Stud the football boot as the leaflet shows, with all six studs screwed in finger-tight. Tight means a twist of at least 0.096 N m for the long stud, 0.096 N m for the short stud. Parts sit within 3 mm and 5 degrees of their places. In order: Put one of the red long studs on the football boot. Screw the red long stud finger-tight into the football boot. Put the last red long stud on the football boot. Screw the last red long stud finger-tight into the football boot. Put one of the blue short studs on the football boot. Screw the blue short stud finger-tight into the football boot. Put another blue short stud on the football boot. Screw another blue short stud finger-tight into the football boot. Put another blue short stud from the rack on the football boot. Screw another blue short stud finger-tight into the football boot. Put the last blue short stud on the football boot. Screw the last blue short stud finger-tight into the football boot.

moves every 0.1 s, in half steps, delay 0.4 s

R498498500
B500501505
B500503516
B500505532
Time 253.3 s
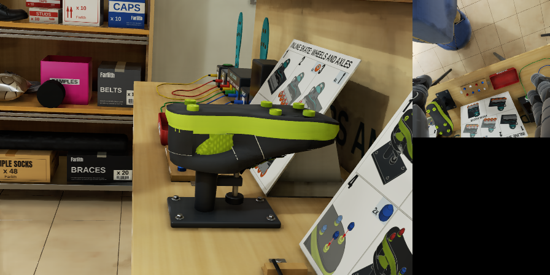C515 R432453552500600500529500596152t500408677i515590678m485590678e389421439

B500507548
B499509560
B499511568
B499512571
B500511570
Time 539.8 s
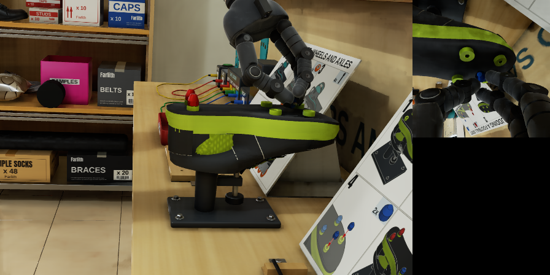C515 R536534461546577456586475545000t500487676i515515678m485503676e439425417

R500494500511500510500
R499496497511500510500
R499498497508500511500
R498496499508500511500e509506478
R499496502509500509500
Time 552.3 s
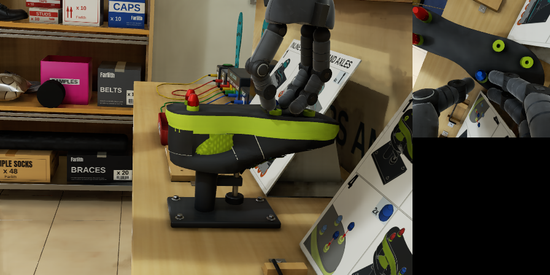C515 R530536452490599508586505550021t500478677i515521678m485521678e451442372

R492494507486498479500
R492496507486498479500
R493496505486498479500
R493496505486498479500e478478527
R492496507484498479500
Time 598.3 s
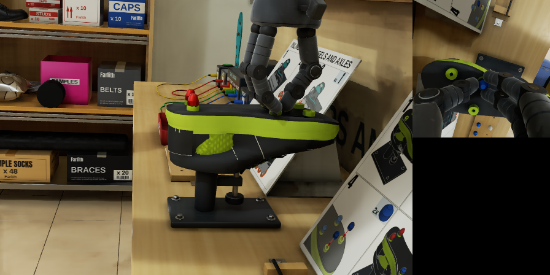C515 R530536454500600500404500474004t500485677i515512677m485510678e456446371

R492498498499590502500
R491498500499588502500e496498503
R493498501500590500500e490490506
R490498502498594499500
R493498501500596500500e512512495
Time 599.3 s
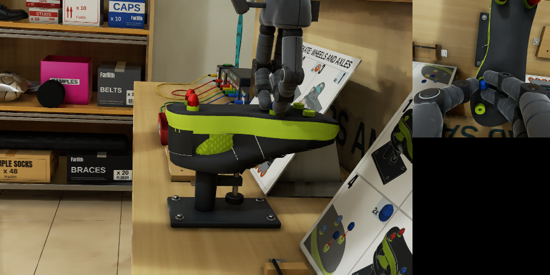C515 R529537453500600500490500599004t500485677i515512677m485511678e459450368

R496498504500576500500e477474515
R495496506500560500500e467462522
R496496504500544500500e471470517
R498498504500526500500e482484509
hold
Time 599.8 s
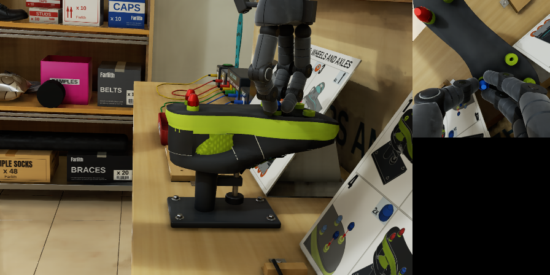C515 R529537453500600500568500574004t500486677i515513677m485511678e459449368

hold
Ri500497499
Rt500503499i500498500m500498500
Rt500499500i500501500m500501500
Rt500498500i500502500m500502500
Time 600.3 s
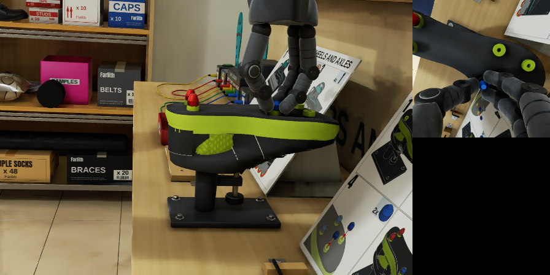C515 R528537454500600499589500546004t500486677i515513677m485511678e452442373

R496498503t500497500i500503500m500503500
Rt500496500i500504500m500505500
Ri500504500
Ri500503500m500504500
Ri500501500
R499498502500492500500i500499500m500502500
R499498502500480500500m500501500
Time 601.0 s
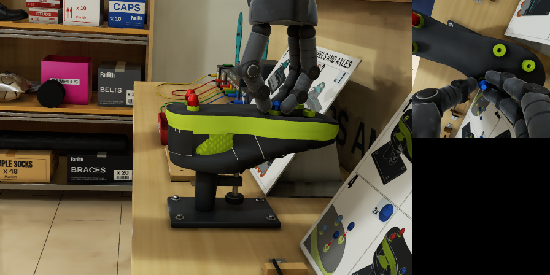C515 R528537454500600499589500546011t500481677i515516678m485515678e452442373

R499496502500462500500
R497496501500446500500i500501500e488490505
R497496501500428500500
R498496499500412500500e480482513
R500498500500402500500
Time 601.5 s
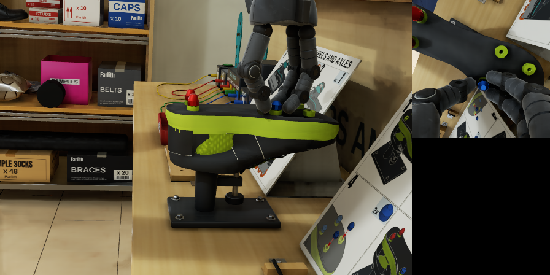C515 R528537454500600499584501555015t500480677i515517678m485518678e452442373

R500498500500398500500e478480518
R500496500500398500500
R499496502500398500500e477480520
R501496503500396500500
R501498503500398500500e477480524
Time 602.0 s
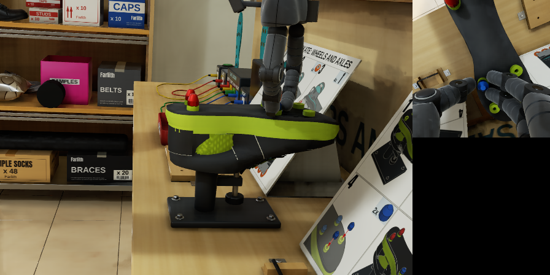C515 R529537454500600499523501597015t500480677i515518678m485518678e447438376

R501498503500398500500
R498496504501398498500e476480526
R501496503501398498500
R499496502500402500500
R498498504500402500500e498496508
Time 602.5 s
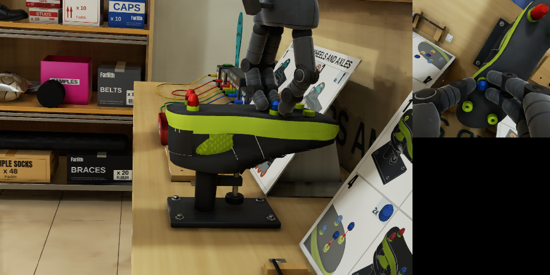C515 R529537453499600499435500576015t500480677i515518678m485518678e441432382

R497498505500404500500e506502496
R498498504500404500500e506504496
R498498504500404500500e504502500
R498498504500402500500e503502499
R496498503500402500500e503502499
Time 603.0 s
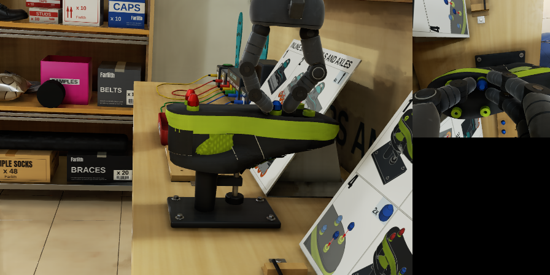C515 R530536454500600499400500494015t500480677i515518678m485518678e435427389

R496498504500402500500e503502499
R494496504500404500500e503502499
R495496502500404500500e504502497
R495496502500404500500e504502497
R496498503500404500500e506504496
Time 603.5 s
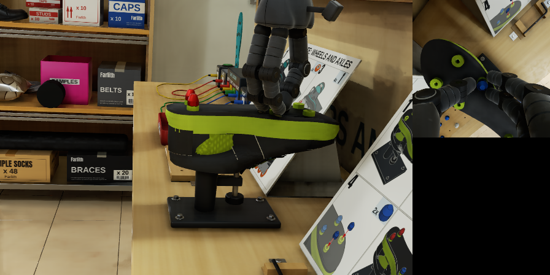C515 R530537454500600499442499419015t500480677i515518678m485518678e435427389

R496498503500414500500e517512484
R496498503500428500500e529522472
R496498503500446500500e532524471
R497498501500464500500e529522478
R497496501500482500500e522516487
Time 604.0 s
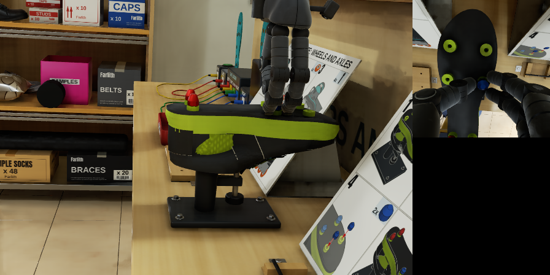C515 R529537455500600500525499403015t500480677i515518678m485518678e435427388

Re519514489
hold
hold
hold
Rt500505499i500497500m500496500
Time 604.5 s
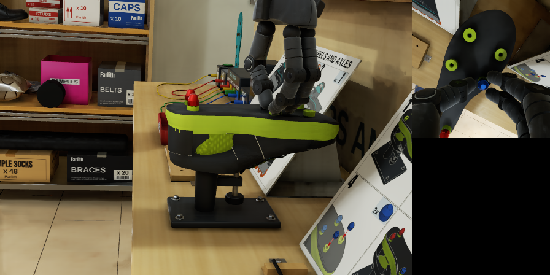C515 R529537455500600500558500418015t500480677i515518678m485518678e441432382

Rt500506499i500496500m500495500
Rt500506500m500495500
Rt500499500i500496500m500495500
R499496502500502500500t500499500i500496501m500499500
R499498502500512500500t500502499i500501500e519514489
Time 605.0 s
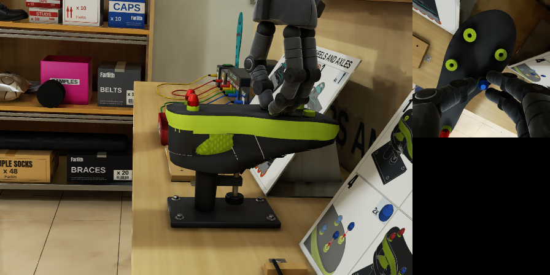C515 R529537455500600500558500418012t500482677i515517678m485516678e442432381

R499498502500526500500t500507498i500500499m500498499
R499498502500544500500t500509497i500497498m500494498
R498496504500560500500t500509497i500496498
R499496502498580499500m500495498
R500496500498596499500
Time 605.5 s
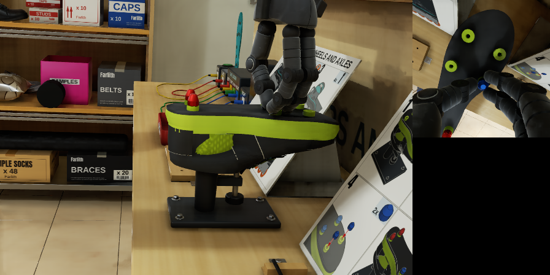C515 R529537455500600500552500415008t500483677i515514678m485514679e443433380

R500496500500602500500
R501496498500602500500
R501498498500602500500e526522488
R500498500500602500500
R498496499500602500500
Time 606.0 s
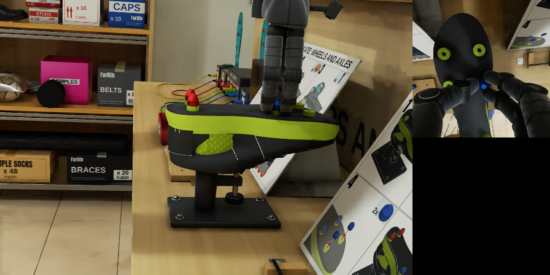C515 R530537455500600500487500401005t500485677i515513677m485512678e448438376

R499496497500602500500e523522489
R496496498497602501500
R496496498497602501500
R495496497500600500500e519520489
R495496497500598500500
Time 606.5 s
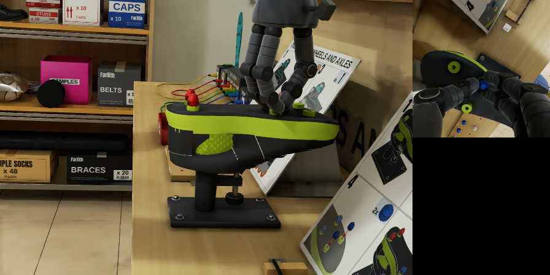C515 R530536454500600500412500452005t500485677i515513677m485511678e455444371

R494496499500596500500e513514491
R494496499500592500500e504504497
R492496498500590500500e500500500
R491496500500588500500e490490506
R493496501500590500500e495492506
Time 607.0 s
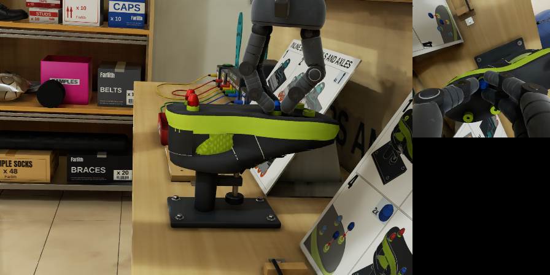C515 R530537454500600500408500540004t500485677i515513677m485511678e459449369

R492496503500592500500
R493498501500594500500e514514494
R492498503500592500500e497494505
R494496504500590500500e494490508
R493496505500592500500
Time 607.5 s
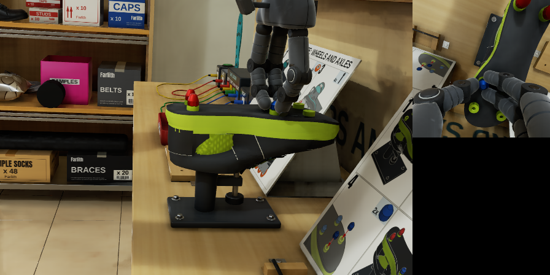C515 R529536453500600500469500595004t500485677i515513677m485512678e458448369

R496498504500594500500e516516495
R496498504500586500500e497494505
R495496506500574500500e473470518
R496496504500556500500e467466522
R497496505500540500500e473474518
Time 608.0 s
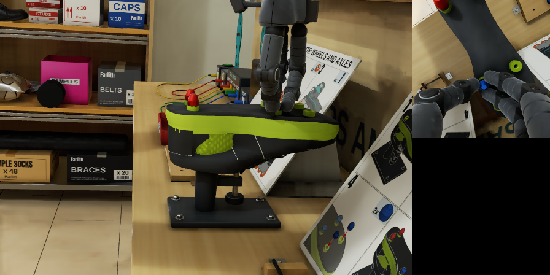C515 R529537453500600500551500586004t500486677i515513677m485512678e458449368

R498496504500522500500
hold
Re499500497
R498496504501500498500
hold
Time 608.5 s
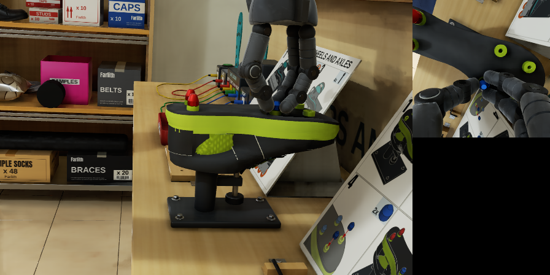C515 R528537454500600499588501547004t500486677i515513677m485512678e453443372

hold
Rm500497499
Rt500503499i500499500m500499500
Rt500499500i500501500m500501500
Rt500498500i500502500m500502500
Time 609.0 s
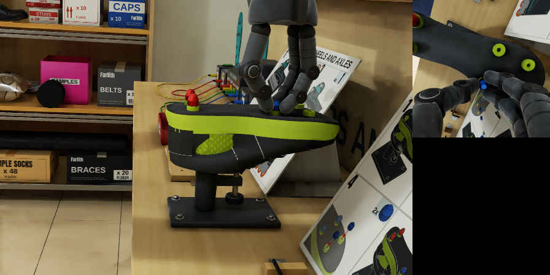C515 R528536454500600500589500545005t500485677i515513677m485512678e452442372

Rt500497500i500504500m500504500
R496498503t500497500i500504500m500504500
hold
Ri500499500m500502500
R497498501500498500500
R499498502500490500500
R499498502500478500500
R497496501500458500500i500501501e494492508
R497496501500442500500i500502501
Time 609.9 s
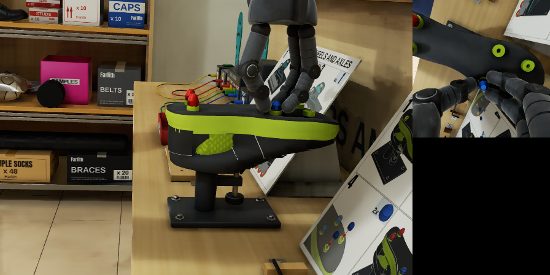C515 R528536454500600500589500546013t500481677i515517677m485517678e452442372

R497496501500424500500m500501500e485486513
R500498500500408500500
R500498500500400500500i500501500e482480518
R500498500500396500500
R500496500500398500500e479478521
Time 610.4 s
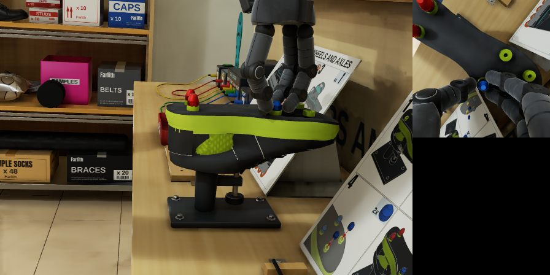C515 R528536454500600500573500569013t500481677i515516678m485517678e450441373

R502496501500398500500
R501496503501398498500e476478526
R499498502501398498500
R498496504500396500500
R500496504500398500500e479480530
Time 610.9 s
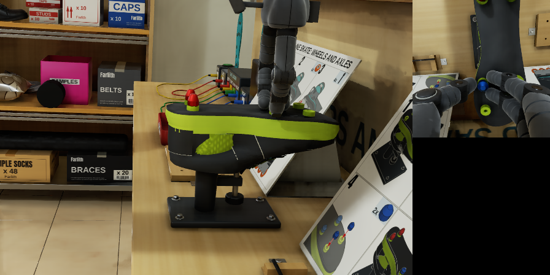C515 R529537453499600500492500600014t500481677i515518678m485518678e445435378

R500498504501400498500
R498496504501400498500e485488517
R498496504500402500500e498498508
R498498504500402500500e504502502
R498498504500402500500e504502500
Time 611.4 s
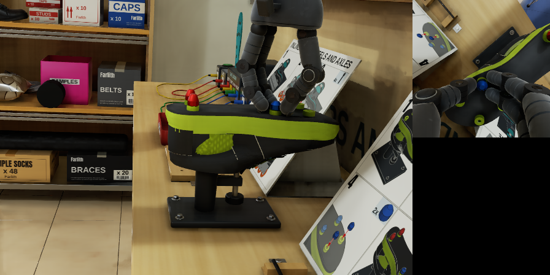C515 R530537453499600500415499552014t500481677i515518678m485518678e438429386

R498498504500404500500e504502500
R498496504500404500500e504502500
R496498503500402500500e503502499
R495496502500402500500e502502496
R495496502500402500500e502502496
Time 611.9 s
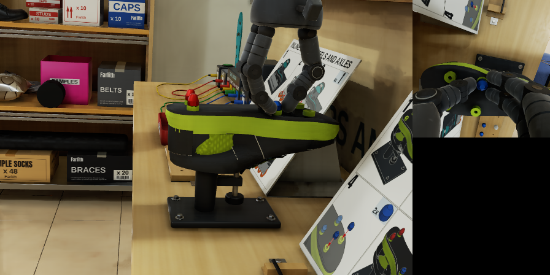C515 R530537454499600500406499465015t500481677i515518678m485518678e436427388

R496496503500404500500e502502496
R496498503500404500500t500500499e503502499
R495498502500406500500e506504492
R495498502500418500500e518514478
R495498502500432500500e529522470
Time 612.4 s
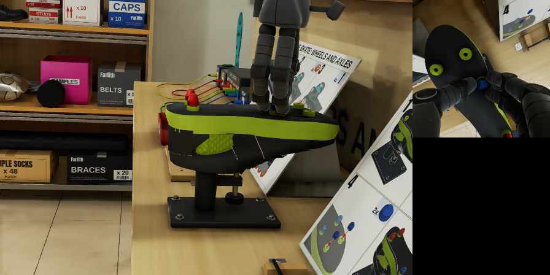C515 R530536454500600500469499405015t500481677i515518678m485518678e435427388

R497498501500450500500e531524473
R499496502500466500500e526520479
Re521516486
Re519512489
hold
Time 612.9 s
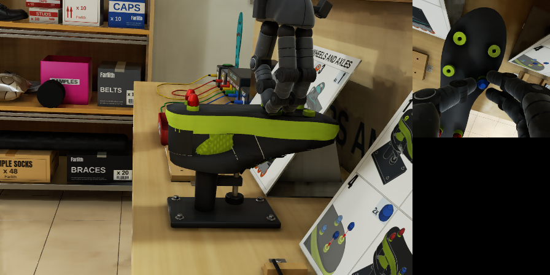C515 R529537455500600500545500411014t500481676i515518678m485518678e438429385

hold
hold
Rt500504500i500495500m500495500
Re512510495
Ri500495500m500495500
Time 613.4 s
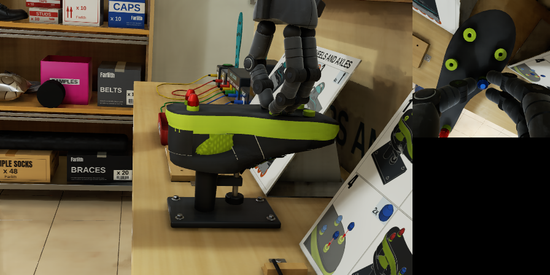C515 R529536455500600500558500418015t500481676i515518678m485518678e442432381

Rt500499500i500495500m500495500e513510493
R496498503500502500500i500501500m500495500
R496498503500514500500t500501500i500499500m500499500
R498498504500530500500t500504499i500497499m500498499
R498498504500550500500t500507498i500494498m500497498
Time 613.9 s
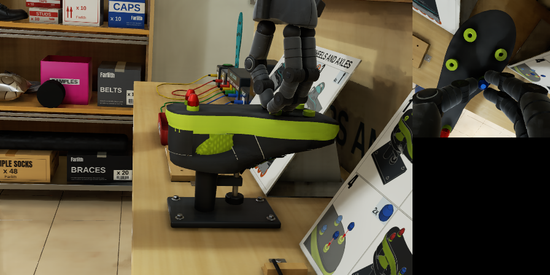C515 R529536455500600500558500418008t500483676i515514678m485514678e443433380

R499498502500568500500m500495498
R499498502500586500500t500506498m500495498
R499498502498598499500e528522489
R499498502498602499500t500506498i500495498m500495498
R499498502500602500500
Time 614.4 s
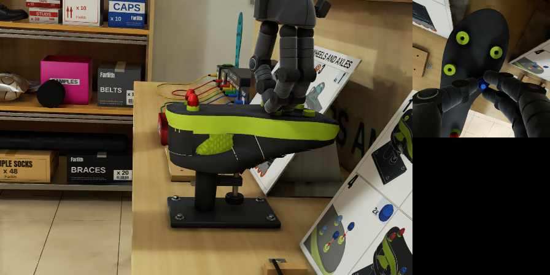C515 R529536455500600500539500408006t500484676i515512678m485512678e445435378

R500498500500600500500i500494498e527522487
R498498499500600500500
R498498499500600500500
R498498499500600500500e521522490
R498498499499600502500
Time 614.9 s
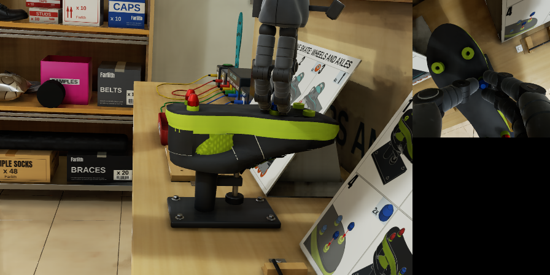C515 R530536455500600500456500410004t500485676i515512678m485511678e452441374

R496498498499600502500
R496498498500600500500e519518489
R496498500500600500500
R496498500500598500500e514514494
R496498500500596500500t500508497i500497499m500497499e505506498
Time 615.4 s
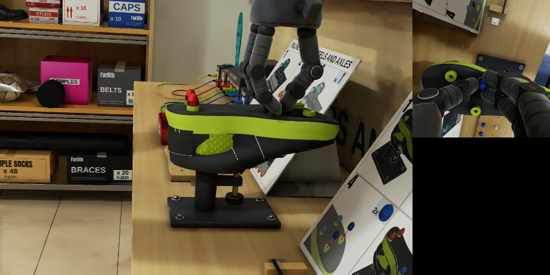C515 R530536454500600500402500481004t500484677i515511678m485510678e457446371

R496496500498592499500e502500501
R495496502500590500500e492490507
R495498502500588500500
R495496502500592500500t500506497i500499499m500493497e506508496
R496498503500598500500e512512495
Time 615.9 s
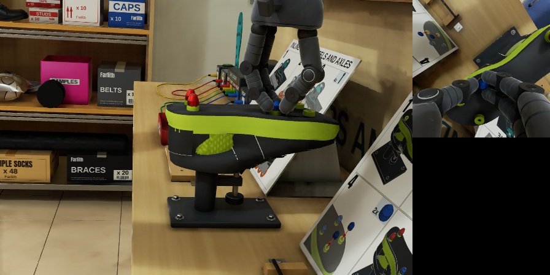C515 R530537453500600500424500565004t500484677i515509677m485512678e459450368

R496498504500596500500e496496503
R497498505500590500500t500506498i500503501m500491496e496494503
R496496504500584500500e493492505
R496498503500578500500e479478512
R496498503500564500500i500506503e473474513
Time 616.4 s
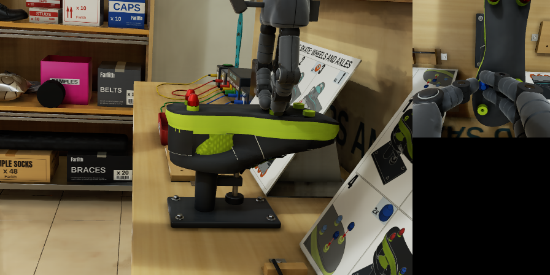C515 R529536453500600500499500600002t500485676i515506676m485514679e459449368

R498498504501546498500
R499498502501528498500
R498498499500512500500i500501500m500489496
R499498502
Ri500499500m500492498
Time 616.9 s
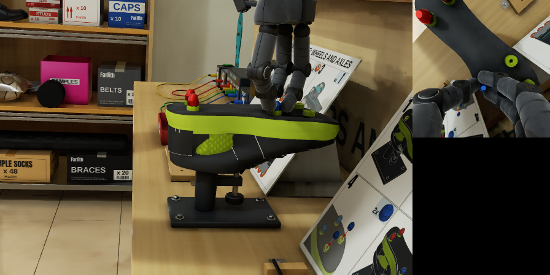C515 R528536454500600499565501576002t500486676i515505676m485515679e454444371

R497496501
hold
R497498501
hold
hold
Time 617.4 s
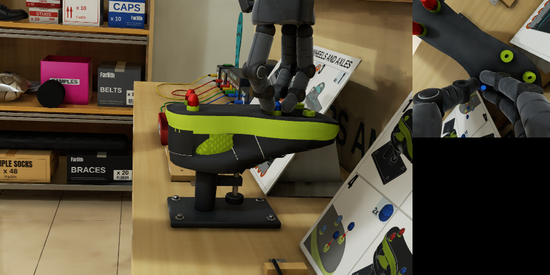C515 R528536454500600500574501567002t500486676i515507676m485514679e455445371

hold
Rt500501499i500504500m500497498
Rt500495500i500511501m500503499
Rt500492500i500514501m500506499
Rt500492501i500514502m500506499
Ri500509501m500506500
Ri500503500m500502500
Ri500499500
Ri500499500
R499498502500496500500e495494506
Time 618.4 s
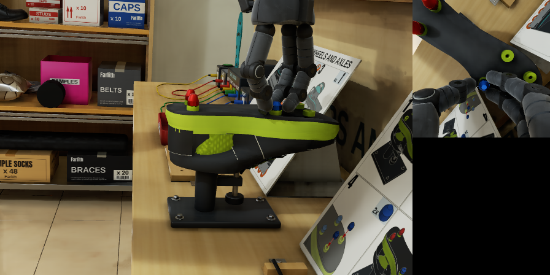C515 R528536454500600500574500567018t500479676i515519678m485519678e454445371

R499498502500488500500
R499496502500480500500e492490507
R502496501500474500500
R503496499500468500500
R504498500500464500500
R504496502500462500500
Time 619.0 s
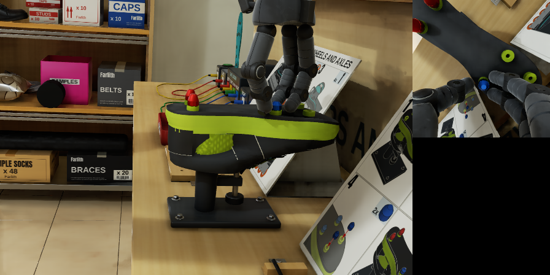C515 R528537454500600500572501570022t500477677i515521678m485521678e453443372

R504496502500460500500e495492511
R503496504501460498500
R503496504501464498500
R503498504500468500500
R502500505500474500500
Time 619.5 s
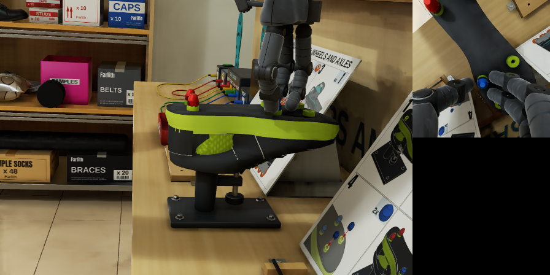C515 R530536453499600500548501588022t500477677i515521678m485521678e452441374

R500500504498482499500
R497498501498490499500
R496496503500496500500
hold
hold
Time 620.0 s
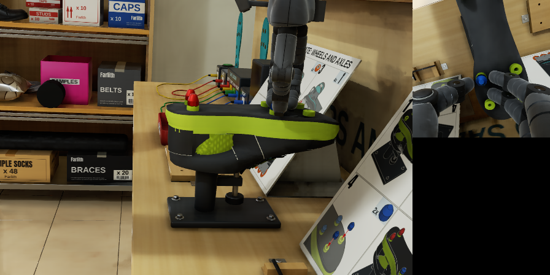C515 R531536454499600500518500598022t500477677i515521678m485521678e451440376

R499498502t500503500i500498500m500498500
R500498500t500505500i500495500m500496500
Rt500505500m500496500
R497498501t500505500i500495500m500496500
Rt500505500i500495500m500496500
Rt500501500i500499500m500496500
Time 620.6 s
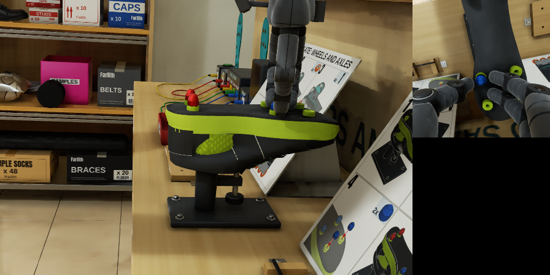C515 R531536454500600500514500599021t500477677i515521678m485521678e450439376

Rt500500499m500496500
Ri500500499m500495500
hold
Rm500495500
Rm500495500
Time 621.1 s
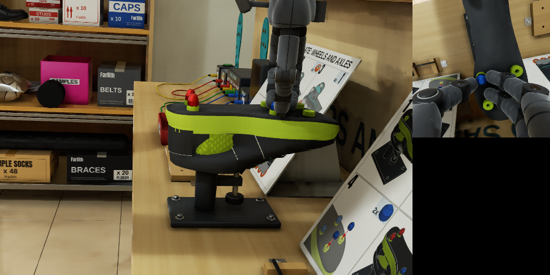C515 R531536454500600500514500599011t500483677i515516679m485515678e450439376

R497498501500504500500t500505498i500496499m500497499
R497498501500508500500t500510496i500492497m500495497
R497498501500510500500t500507498i500495498m500499498
R497496501500510500500i500494498m500499499e499500502
R497496501500508500500t500506498
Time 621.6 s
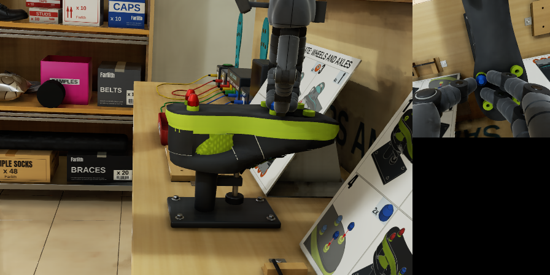C515 R531537454500600500514500599009t500482676i515517678m485509678e450439376

R496496503498508499500i500493498
R497496501498510499500t500507498m500499500
R497496501500510500500t500508497i500492497m500498499
R497496501500510500500t500509497i500491497m500497499
R497498501500510500500t500509496i500490497m500497499
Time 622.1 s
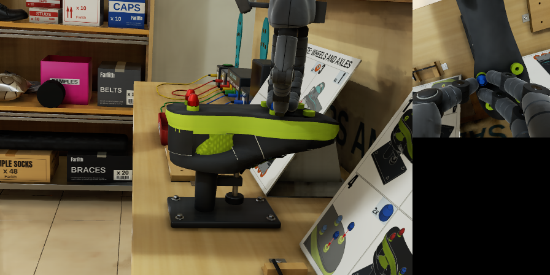C515 R531537454499600500522500598004t500484676i515516678m485506676e450439376

R498498504500510500500t500510496i500489496m500497499
R498498504500510500500t500512495i500488496m500497499
R498498504500510500500t500512494i500487495m500497498
R498498504500508500500
R499496502501508498500
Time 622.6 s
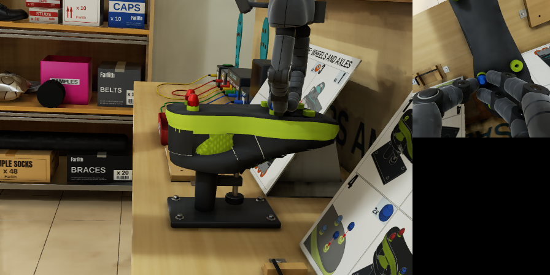C515 R531537453499600499530501595002t500485676i515516678m485503675e451440376

R498496504
R498496504498504499500
R498496504498504499500
R498496504500504500500
R498496504500504500500
